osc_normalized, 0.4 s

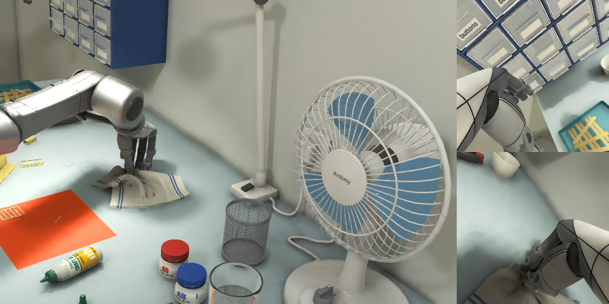R 718 -400 20, 2 1 -100, 79 61 2, 0, tips 16 38 135, 26 53 135, 9 55 136, -11 51 132. L 647 190 270, 0 0 -100, -100 0 0, 104, tips 9 10 133, 25 -112 135, 7 -113 135, -11 -113 131. Camera 175 -1361 618, 58 68 -44, 79 -61 9

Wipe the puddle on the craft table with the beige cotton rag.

[-0.106, 0.332, 0.001, 0.000, 0.000, 0.000, 1.00, 0.000, 0.000, 0.000, 0.000, 0.000, 0.000, 0.000, 0.000, 0.000, 0.000, 0.000, 0.000, 0.000, 0.000, 0.000, 0.000, 0.000, 0.000, -1.00, 0.000, 0.000, 0.000, 0.000, 0.000, 0.000, 0.000, 0.000, 0.000, 0.000, 0.000, 0.000]
